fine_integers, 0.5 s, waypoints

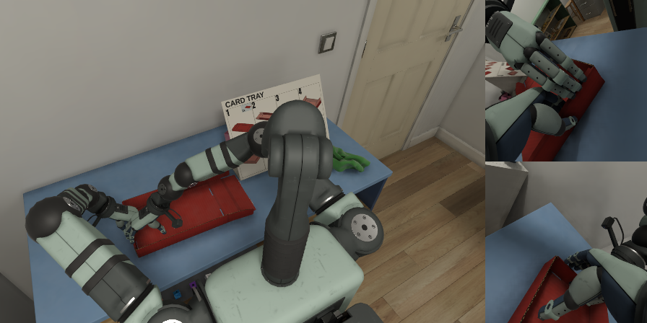R 447 191 65, 0 2 -100, 19 98 2, 81, tips 12 -11 103, 18 83 105, 3 86 106, -10 90 102. L 516 230 30, 2 10 -99, 20 97 10, 2, tips 13 -34 103, 18 -49 105, 3 -48 103, -11 -50 102. Base. Camera -152 192 911, 62 -34 -71, -48 -88 0
44695,19053,6459,3061,31252,388,8060,1220,-1060,10267,1792,8268,10531,340,8644,10572,-1024,8971,10215,51613,23015,2987,3156,31070,1605,187,1340,-3404,10316,1771,-4931,10538,314,-4771,10326,-1078,-4967,10169,0,0,0

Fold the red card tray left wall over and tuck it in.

44663,18531,7117,3073,31272,242,8060,1226,-1068,10264,1816,8825,10467,340,8980,10613,-1094,9031,10234,51597,23097,2717,3131,31096,1615,0,1371,-4214,10021,1771,-4391,10328,331,-4536,10247,-1078,-4867,10169,0,2,1
